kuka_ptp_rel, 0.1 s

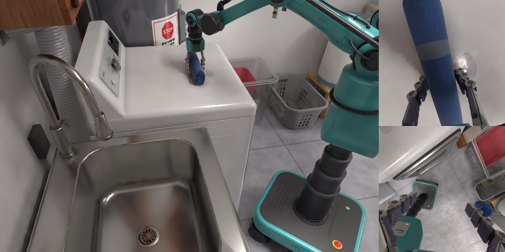R joints 9 12 121 0 90 -9, 479 -251 1198, 0 0 -100, 0 -100 0, 116. L joints -6 68 121 0 90 -40, 738 107 980, 0 0 -100, -72 -70 0, 55. Torso joints 330. Camera 63 1105 1631, 45 -62 -65, -82 -57 -2

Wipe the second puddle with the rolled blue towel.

L: PTP_REL {A1 -0.85, A2 -1.32, A3 1.54, A4 0.00, A5 0.00, A6 0.85}
L: GRIP(46.5)
